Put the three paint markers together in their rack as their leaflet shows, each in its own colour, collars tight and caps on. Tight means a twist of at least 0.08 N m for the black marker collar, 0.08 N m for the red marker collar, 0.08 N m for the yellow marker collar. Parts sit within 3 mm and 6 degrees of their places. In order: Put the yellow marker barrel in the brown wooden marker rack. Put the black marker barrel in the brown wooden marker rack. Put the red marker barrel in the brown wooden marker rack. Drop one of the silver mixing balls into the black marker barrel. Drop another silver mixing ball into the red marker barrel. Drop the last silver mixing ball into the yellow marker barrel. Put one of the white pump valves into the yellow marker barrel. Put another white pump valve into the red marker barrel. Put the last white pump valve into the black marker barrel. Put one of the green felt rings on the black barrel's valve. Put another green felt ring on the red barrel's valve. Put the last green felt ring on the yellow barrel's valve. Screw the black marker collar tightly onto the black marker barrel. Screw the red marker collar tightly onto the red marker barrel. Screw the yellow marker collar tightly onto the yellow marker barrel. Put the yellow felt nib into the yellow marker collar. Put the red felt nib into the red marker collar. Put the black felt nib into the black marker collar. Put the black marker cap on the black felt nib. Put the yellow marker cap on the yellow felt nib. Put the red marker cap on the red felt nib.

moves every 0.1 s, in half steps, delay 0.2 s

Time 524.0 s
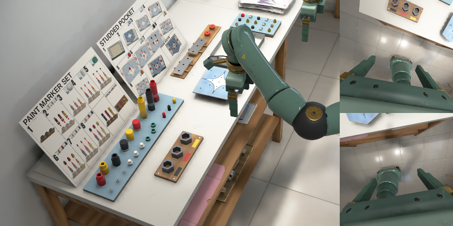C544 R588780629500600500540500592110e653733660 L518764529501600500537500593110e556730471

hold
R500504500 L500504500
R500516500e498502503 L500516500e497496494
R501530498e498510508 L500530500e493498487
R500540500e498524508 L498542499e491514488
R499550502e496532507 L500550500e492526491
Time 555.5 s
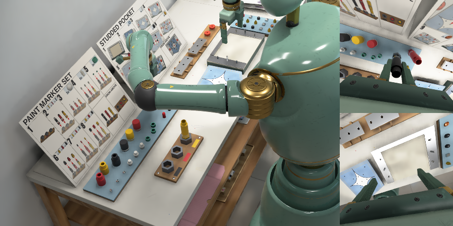C544 R524813678500600500558500582110e593758702 L441814605500600500540500592025e452757533

L520498408
L522500409
L522500412
L522500412
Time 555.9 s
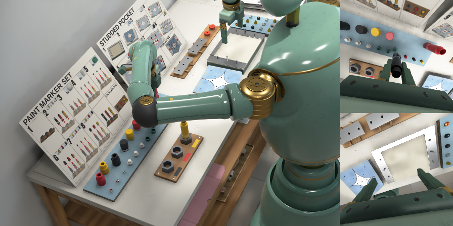C544 R524813678500600500558500582110e593758702 L445813585500600500540500592025e453756513

L521502411
L521502411
L521500411
L522500409
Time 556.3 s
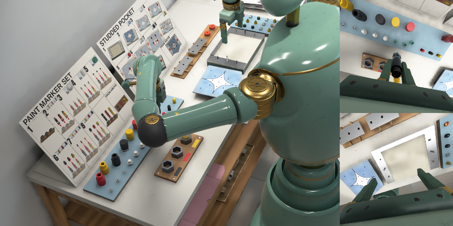C544 R524813678500600500558500582110e593758702 L449813566500600500540500592025e458757494

L521500411
L521502411
L519504417
L516516435
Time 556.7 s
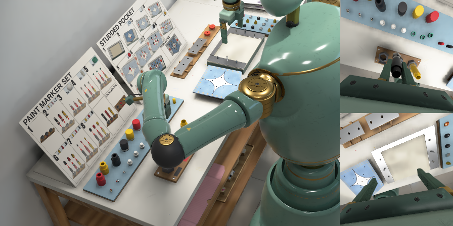C544 R524813678500600500558500582110e593758702 L454813547500600500540500592025e470758476

L511530456
L504534477
L500530491
L499520497
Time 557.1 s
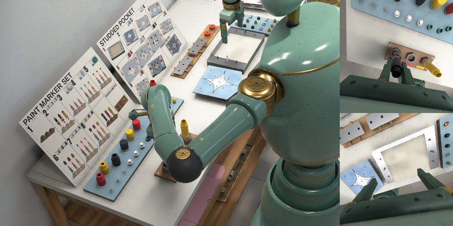C544 R524813678500600500558500582110e593758702 L456819537501600499540500592025e478759468

L502514501
L502508501
hold
hold
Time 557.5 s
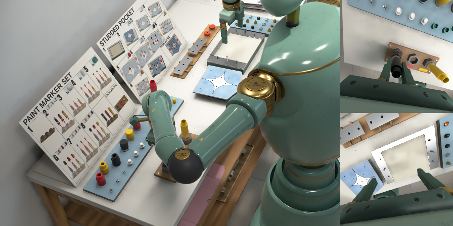C544 R524813678500600500558500582110e593758702 L456823536500600499540501592025e477760468

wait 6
L501500498
hold
L501502498
L501502498
L501504498
L501504498
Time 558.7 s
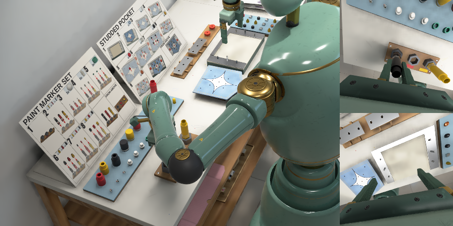C544 R524813678500600500558500582110e593758702 L456823536500600499540501592025e478760468

L500504500
L500506500
L500508500
L500506500
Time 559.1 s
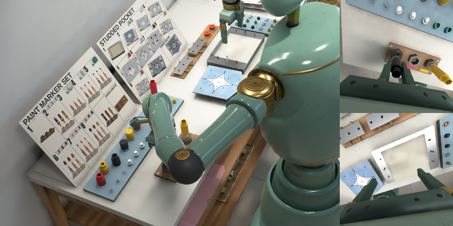C544 R524813678500600500558500582110e593758702 L456824536500600499540501592025e478760468

L501504498
hold
hold
L500502500
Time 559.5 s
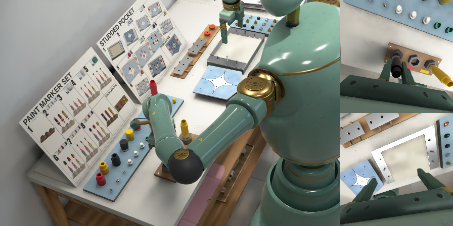C544 R524813678500600500558500582110e593758702 L456826536500600500540500592025e478760468

L500508500
L501510498
L501510498
L501508498
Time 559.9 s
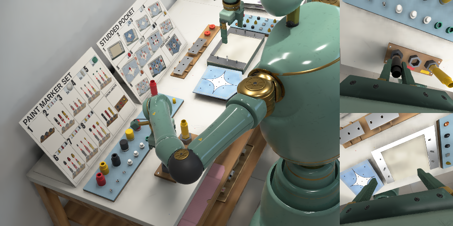C544 R524813678500600500558500582110e592758702 L456827536501600499540500592025e477760468

L501508498
L501506498
L501504498
hold
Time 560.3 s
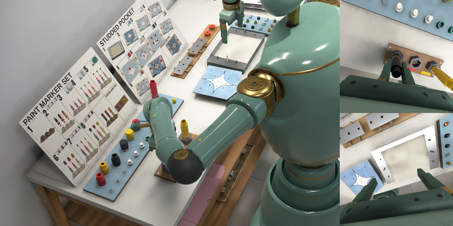C544 R524813678500600500558500582110e593758702 L456829536500600500540500592025e477760468

L501502498
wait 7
L501500498500498500514
L501500498500498500512
hold
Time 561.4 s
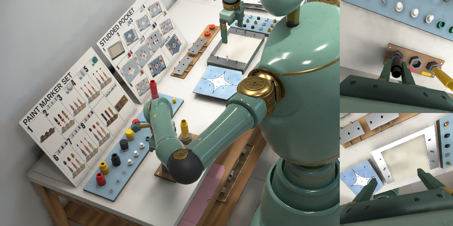C544 R524813678500600500558500582110e592758702 L456829536500600500539500592025e477761468

hold
hold
L500498500
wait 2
L502490501
L502482501
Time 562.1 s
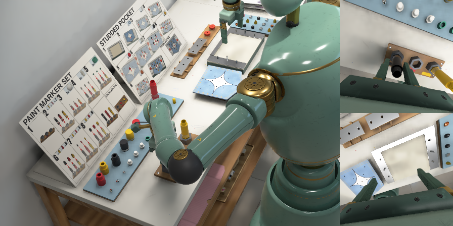C544 R524813678500600500558500582110e593758702 L456829536500600499539500592037e477761468

L501470498
L500456500
L499440502
L500430509
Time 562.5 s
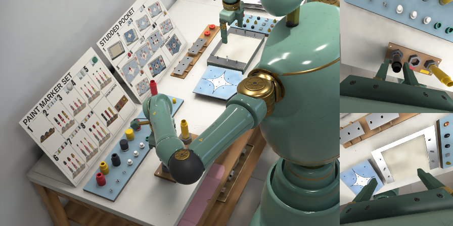C544 R524813678500600500558500582110e593758702 L456822536500600500539500592037e478760467

L495440536498498499500
L491458569498494499500
L488478590500494500500
L486492598500494500500
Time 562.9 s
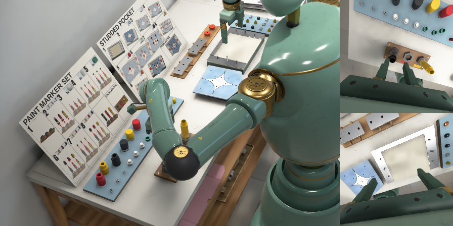C544 R524813678500600500558499582110e593758702 L455810544500600499537501593037e471758474

L488498599500492500500e441488593
L487500601502492501500e449486595
L487500601502492501500
L485502600502492501500
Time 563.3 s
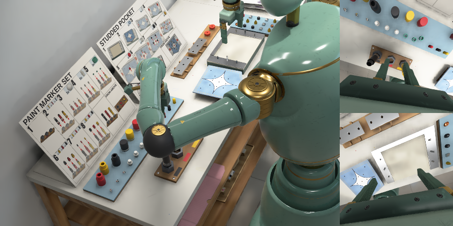C544 R524813678500600501558499582110e592758702 L452809566500600499532501595037e458756494

L484500601502492501500
L486500602502492501500
L484500601502492501500
L483500599502492501500
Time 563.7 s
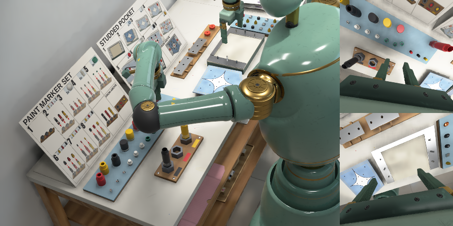C544 R524813678500600501558499582110e592758703 L448809588501600499526501597037e452754516

L484500597502492501500
L487500596502492501500
L489502588502494501500
L489506576503494502500
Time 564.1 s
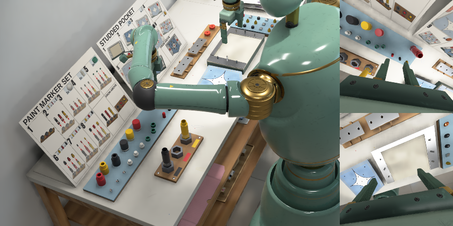C544 R524813678500600500558499582110e592758703 L445809610501600498520501598037e452754538

L492516555
L494526536502496501500
L496524516
L500520504
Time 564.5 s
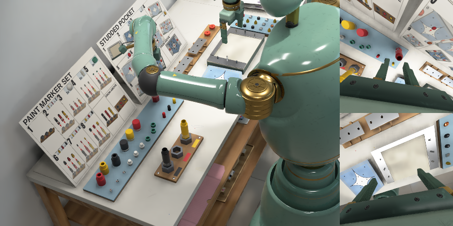C544 R524813678500600500558499582110e592758703 L444812623501600499516501599037e455756552

L500510500
hold
hold
hold
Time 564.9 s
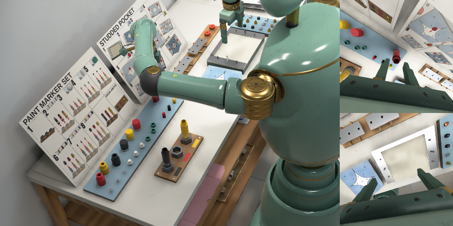C544 R524813678500600500558500582110e592758703 L443815624501600499516500599037e456758552

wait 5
L501506498
L501516498
L500530500
L502540501
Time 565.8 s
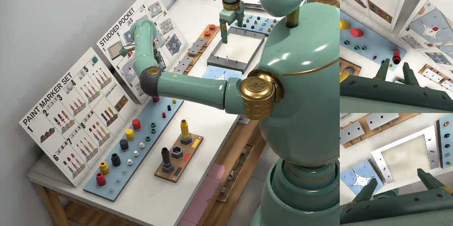C544 R524813678500600500558500582110e592758703 L443817623501600499516500599037e456759552

L503544499
L501542498
L498532499
L500520500
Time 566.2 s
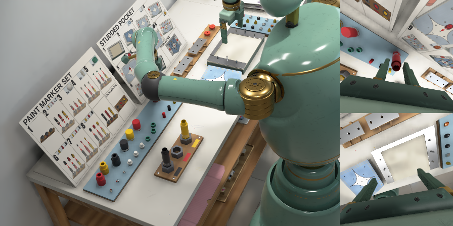C544 R524813678500600500558500582110e592758703 L443826624501600499516501599037e456764553

hold
hold
hold
L500500500500500500463
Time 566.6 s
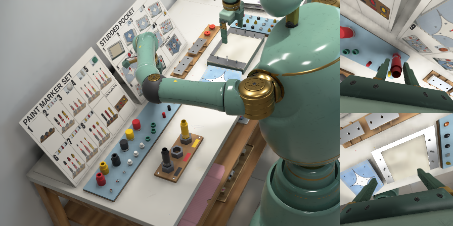C544 R524813678500600500558500582110e592758703 L443829624501600499516500599037e456766553

hold
hold
L501498498
hold
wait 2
